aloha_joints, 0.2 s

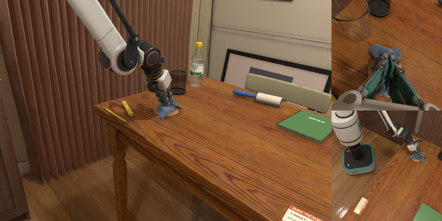R joints 45 60 145 13 57 158, 646 -543 799, 52 -26 -82, -45 -89 0, 2. Torso joints 105. Camera -335 -590 1197, 91 5 -41, 6 -100 3
[0.778, 1.041, 2.536, 0.219, 0.986, 2.764, 0.02, 0.105]

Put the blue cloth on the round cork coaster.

[0.778, 1.047, 2.541, 0.218, 0.989, 2.764, 0.00, 0.105]
